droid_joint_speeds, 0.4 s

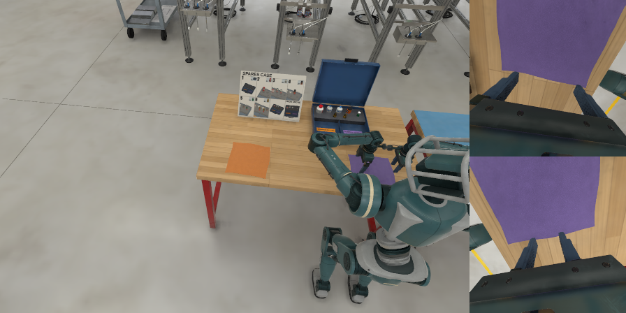R joints 91 32 -96 108 89 -85 -16, 418 -92 72, 0 0 -100, 100 3 0, 44. L joints 89 34 -92 110 88 -88 -12, 410 100 77, 0 0 -100, -100 -4 0, 110. Torso joints 328. Base. Camera -584 651 1272, 61 10 -79, 16 -99 0

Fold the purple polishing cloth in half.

[-0.08, -0.01, -0.04, -0.01, -0.09, 0.06, 0.00, 0.60, -0.10, 0.00, -0.05, -0.03, -0.09, 0.07, -0.02, 0.49, 0.000, 0.000, 0.000, 0.000]
